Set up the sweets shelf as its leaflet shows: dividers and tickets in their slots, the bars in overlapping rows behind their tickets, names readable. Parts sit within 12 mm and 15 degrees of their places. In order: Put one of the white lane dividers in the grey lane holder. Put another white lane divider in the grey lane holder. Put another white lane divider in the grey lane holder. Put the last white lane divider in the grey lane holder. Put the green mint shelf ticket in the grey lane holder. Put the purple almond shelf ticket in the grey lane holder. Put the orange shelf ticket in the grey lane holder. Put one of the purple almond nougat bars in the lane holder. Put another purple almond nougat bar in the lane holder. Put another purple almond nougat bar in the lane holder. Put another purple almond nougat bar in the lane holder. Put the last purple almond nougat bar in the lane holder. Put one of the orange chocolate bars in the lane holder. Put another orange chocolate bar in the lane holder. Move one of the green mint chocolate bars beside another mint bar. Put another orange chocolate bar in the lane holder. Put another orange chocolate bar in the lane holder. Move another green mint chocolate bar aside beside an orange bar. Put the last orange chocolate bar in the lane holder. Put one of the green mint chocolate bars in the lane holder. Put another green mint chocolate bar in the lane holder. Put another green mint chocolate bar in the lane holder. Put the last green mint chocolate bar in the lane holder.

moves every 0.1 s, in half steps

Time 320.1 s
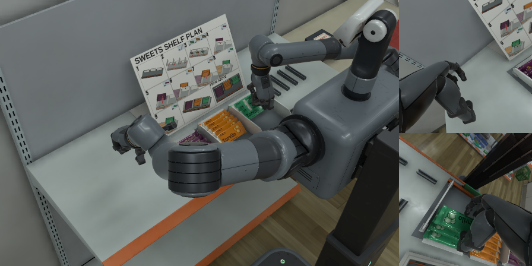C547 R555776555472591530549540423024t516519608i526574609m506545563r486543557e643723566 L459756474497600501564502423032t517487609i527421611m506457575r487460566e501661383

hold
hold
R498522501500506497500
R498544504501508494500
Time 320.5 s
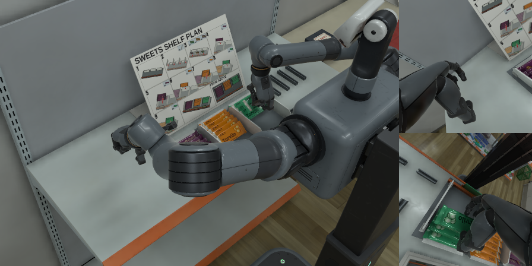C547 R555778555473591531548540422024t516519608i526574609m506545563r486543557e643724565 L459756474497600501564502423032t517487609i527421611m506457575r487460566e501661383

R498550504502506496500
R500546503502504499500
R501538502
R503526500
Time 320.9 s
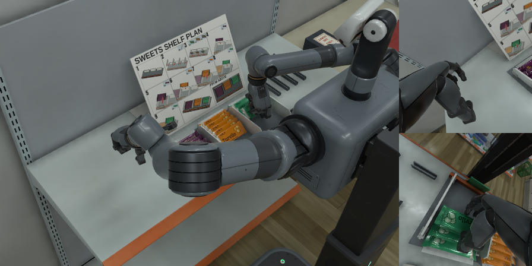C547 R555787556477592532546540421024t516519608i526574609m506545563r486543557e642728564 L459756474497600501564502423032t517487609i527421611m506457575r487460566e501661383

R503512500
hold
Rt503509497
hold
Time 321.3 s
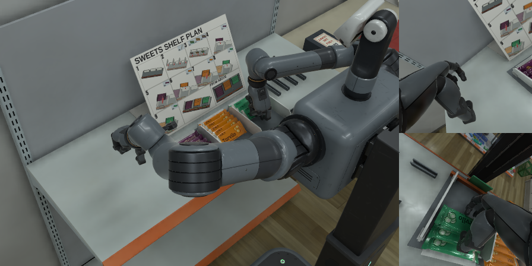C547 R555789556476592532546540421024t516519608i526574609m506545563r486543557e642728564 L459756474497600501564502423032t517487609i527421611m506457575r487460566e501661383

Rt502507498i499493498
Rt500502500i500497500
R500500497t499499500i500501500
R502502496t499498500
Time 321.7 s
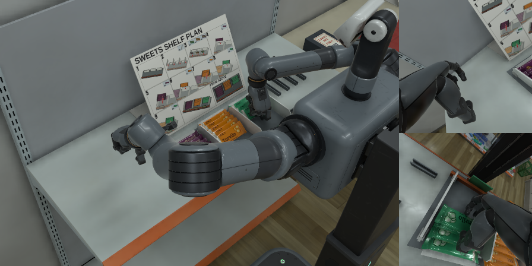C547 R555789556476592532546540421024t517519608i526574610m506545563r486543557e642728564 L459756474497600501564502423032t517487609i527421611m506457575r487460566e501661383

R502502496t499497500i500502499
R503500497t499497501i500503500
R504500499t500495502i500504502m500500502r500499501
R504500499m500499506r500499505
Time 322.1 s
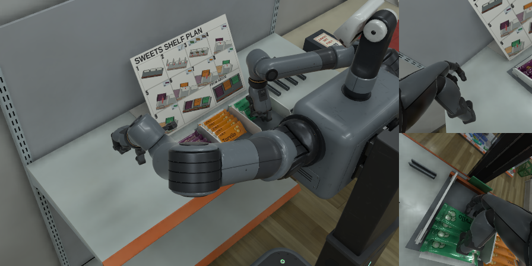C547 R556790555476592532546540421029t516515609i527578610m506545564r486543557e643728564 L459756474497600501564502423032t517487609i527421611m506457575r487460566e501661383

R503498497m500498507
Rt501499500m500499507r500499505
Rm500500505r500499505
Rm500501504r500499504
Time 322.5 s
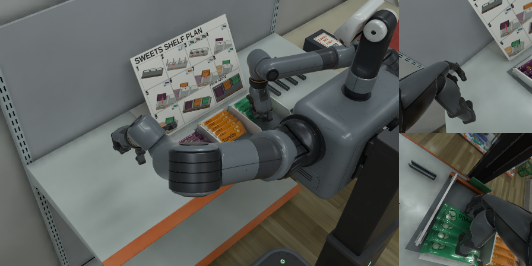C547 R556789555476592532546540421032t517513610i527579611m506543572r487541563e643728563 L459756474497600501564502423032t517487609i527421611m506457575r487460566e501661383

Rr500499503
R502496499
R508476491
R514454486
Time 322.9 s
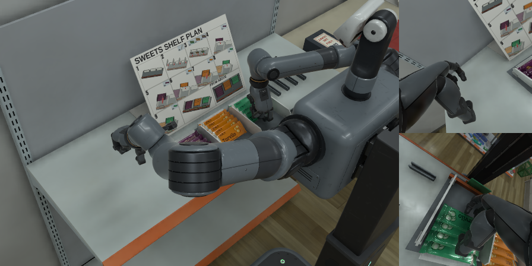C547 R556788555476592532546540421032t517513610i527579611m506544574r487540566e644727564 L459756474497600501564502423032t517487609i527421611m506457575r487460566e501661383

R514436491500502500500
R515428506497508500500
R536438538491522505500
R557452567485536510500
